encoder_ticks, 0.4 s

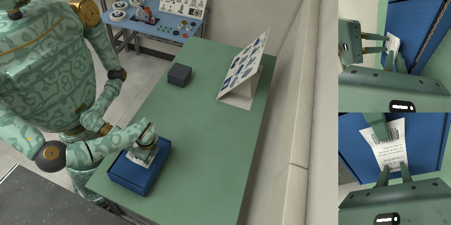R joints 68 4 -88 66 94 -94 88, 475 4 873, 0 0 -100, -7 100 0, 30. L joints 18 9 -73 101 -11 -101 20, 390 -4 881, 85 6 -52, -52 -4 -85, 8. Torso joints 406. Base. Camera 772 -327 1726, -32 54 -78, 87 50 -1
2817,2098,1042,2802,3117,973,3053,30,2251,2146,1214,3196,1926,902,2272,8,406,0,0,2048

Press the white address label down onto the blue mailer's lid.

2817,2097,1042,2801,3116,974,3052,30,2243,2169,1219,3227,1928,900,2267,9,406,0,0,2048
